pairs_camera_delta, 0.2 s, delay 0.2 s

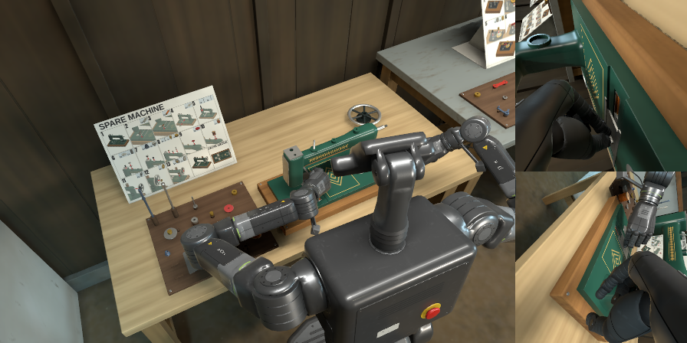R 489 -21 1207, -14 24 96, -91 35 -22, 10, tips 15 29 124, 15 64 125, 6 43 75, -10 40 66, -22 39 59. L 174 36 1266, -29 -17 94, -91 36 -22, 0, tips 11 -40 125, 17 -50 125, 6 -44 74, -10 -40 66, -21 -39 60. Base. Camera 1036, -8 -66 -75

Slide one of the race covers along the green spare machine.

R: position x=+0 y=+0 z=+0 grip=+1 thumb thumb_x=+0 thumb_y=+0 thumb_z=+0 index index_x=-1 index_y=+1 index_z=+1 middle middle_x=+0 middle_y=+0 middle_z=+0 ring ring_x=+0 ring_y=+0 ring_z=-1 little little_x=+0 little_y=+0 little_z=+0 | L: position x=-2 y=-3 z=+4 rotation rx=-0.1 ry=+0.0 rz=+0.0 grip=+1 thumb thumb_x=+4 thumb_y=-3 thumb_z=-1 index index_x=-1 index_y=-1 index_z=+0 middle middle_x=+0 middle_y=+0 middle_z=+0 ring ring_x=+0 ring_y=+0 ring_z=+0 little little_x=+0 little_y=+0 little_z=+0 | base forward=+0 left=+0 turn_left=+0.0
